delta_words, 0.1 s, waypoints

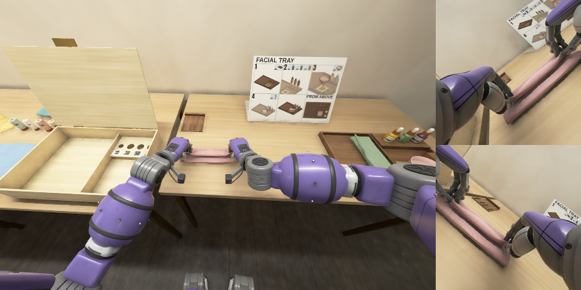R 61 485 352, -8 92 38, -20 -39 90, 2, tips 16 42 122, 21 59 126, 4 58 125, -13 54 121. L -124 488 357, 11 92 38, -25 39 -89, 1, tips 15 -41 122, 21 -57 125, 4 -57 125, -13 -53 122. Base. Head 3 51. Camera 521, 0 77 64, 100 0 0

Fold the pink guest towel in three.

R down 1 near 11 tipnear 1 tipright 1 open 22t499485502i500508500m500509500r500512500 L near 11 tipaway 0 open 23t500514503i500489501m500489501r500485500 B500500500 E499500
